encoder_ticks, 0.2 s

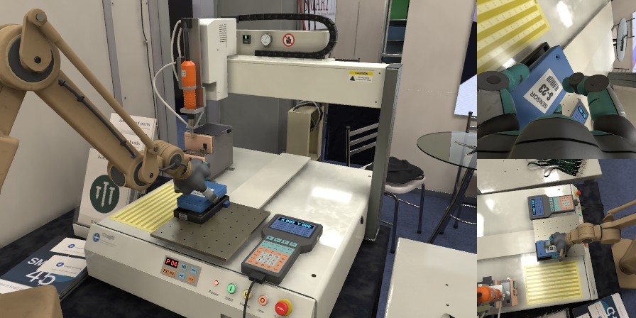R joints -36 34 143 8 42 49, 557 409 117, 55 52 -66, 83 -41 37, 68, tips 0 -54 119, 18 11 112, -51 29 119. Torso joints 178. Camera 324 -603 595, 30 88 -36, 95 -33 -1
1639,2429,3673,2143,2523,2610,68,0,-54,119,18,11,112,-51,29,119,178

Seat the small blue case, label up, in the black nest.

1632,2431,3665,2117,2538,2615,53,0,-28,112,18,11,112,-16,9,107,178
